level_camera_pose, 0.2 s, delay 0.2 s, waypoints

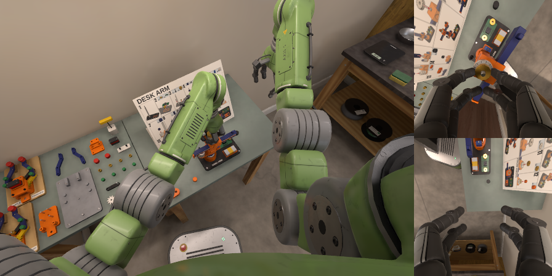R 217 532 518, 1 100 0, -50 0 86, 66, tips 19 -41 146, 18 41 147, -18 41 146, -18 -41 146. L 4 648 371, 0 100 -1, 85 -1 -53, 24, tips 19 20 147, 18 -20 147, -18 -9 143, -18 8 143. Base. Camera 871, 0 87 49, 100 0 0
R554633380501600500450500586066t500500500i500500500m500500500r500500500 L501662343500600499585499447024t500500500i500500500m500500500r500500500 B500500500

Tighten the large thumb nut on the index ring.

Rt499500500 L501662343500600499575499434008t500493498i500510497m500499500r500501500
